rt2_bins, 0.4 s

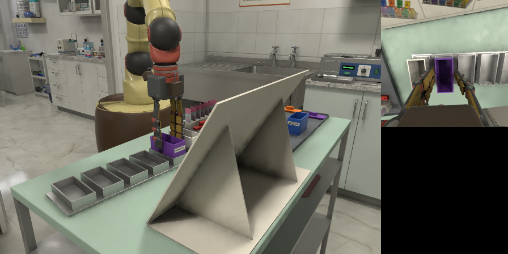R 369 -498 938, 0 1 -100, -44 -90 -1, 56. Base. Camera 654 -1190 1226, -28 90 -32, 95 30 0

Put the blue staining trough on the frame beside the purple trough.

0 142 141 160 128 128 117 131 128 128 128
